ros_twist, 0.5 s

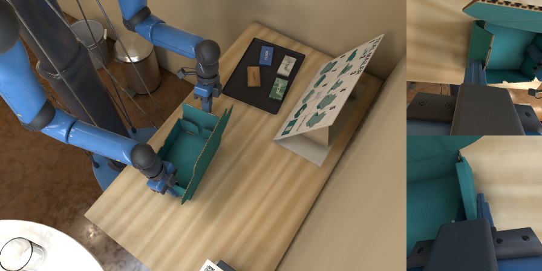R 377 -186 822, 37 0 -93, -1 -100 0, 13. L 372 84 953, 8 -27 -96, -2 -96 27, 0. Base. Camera 667 -453 1912, -24 41 -88, 90 44 -4

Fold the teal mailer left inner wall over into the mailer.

right_twist: {linear: {x: 0.000, y: 0.000, z: 0.000}, angular: {x: 0.00, y: 0.00, z: 0.00}}
right_gripper: {position: 0.004}
left_twist: {linear: {x: -0.002, y: -0.073, z: -0.003}, angular: {x: 0.07, y: -0.05, z: 0.02}}
left_gripper: {position: 0.000}
cmd_vel: {linear: {x: 0.000, y: 0.000}, angular: {z: 0.000}}
